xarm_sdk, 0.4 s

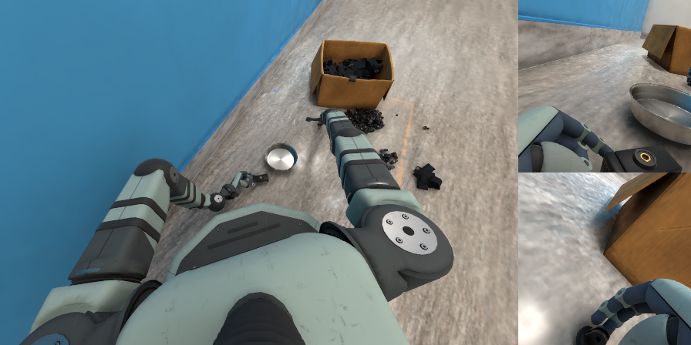R 636 -524 16, 8 -6 -100, 79 -60 10, 31, tips 12 17 105, 20 61 105, 5 60 105, -9 34 55. L 424 -91 24, -9 -87 -49, -100 10 0, 15, tips 13 -20 104, 12 -59 105, 5 -37 56, -9 -34 51. Head -17 63. Camera 113 -20 724, 43 -13 -89, -30 -96 0
right.set_servo_cartesian([635.9, -523.7, 16.1, 174.4, 0.0, 53.0])
right.set_gripper_position(323)
right.move_thumb(12.3, 17.5, 104.6)
right.move_index(19.7, 61.0, 105.1)
right.move_middle(5.1, 60.4, 105.0)
right.move_ring(-8.8, 34.2, 54.9)
left.set_servo_cartesian([423.8, -91.2, 24.3, 179.6, -60.9, -95.2])
left.set_gripper_position(154)
left.move_thumb(12.8, -20.4, 104.2)
left.move_index(12.0, -58.5, 104.9)
left.move_middle(5.3, -36.6, 56.2)
left.move_ring(-8.6, -34.2, 50.8)
head.move(-17.2, 63.0)

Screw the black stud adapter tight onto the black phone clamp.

right.set_servo_cartesian([637.7, -523.7, 22.0, 174.4, -0.1, 46.6])
right.set_gripper_position(321)
right.move_thumb(12.7, 18.2, 105.1)
right.move_middle(5.1, 60.6, 105.0)
right.move_ring(-8.8, 34.2, 55.0)
left.set_servo_cartesian([423.8, -91.1, 24.2, 179.5, -60.9, -95.1])
left.set_gripper_position(0)
left.move_thumb(14.8, -45.1, 95.3)
left.move_index(16.2, -33.8, 95.9)
left.move_middle(5.3, -37.7, 52.7)
left.move_ring(-8.6, -35.2, 47.6)
